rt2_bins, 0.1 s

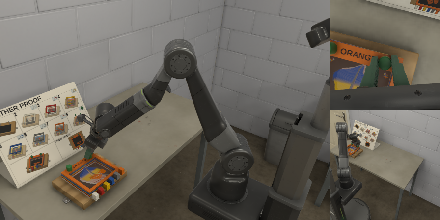R 579 257 79, 36 12 -93, 31 -95 0, 20. Base. Camera -179 876 863, 47 -72 -51, -82 -57 6

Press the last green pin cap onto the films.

0 128 128 128 128 128 127 255 128 128 128
